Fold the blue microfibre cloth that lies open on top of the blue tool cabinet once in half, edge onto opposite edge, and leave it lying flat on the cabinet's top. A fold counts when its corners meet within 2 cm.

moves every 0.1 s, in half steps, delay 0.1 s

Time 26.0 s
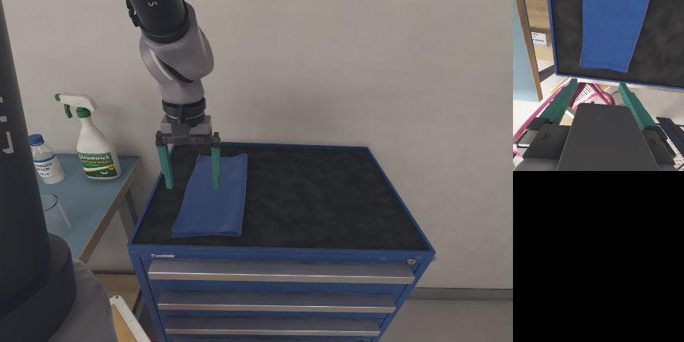C536 R470590359500600500600500504080e471465284

done
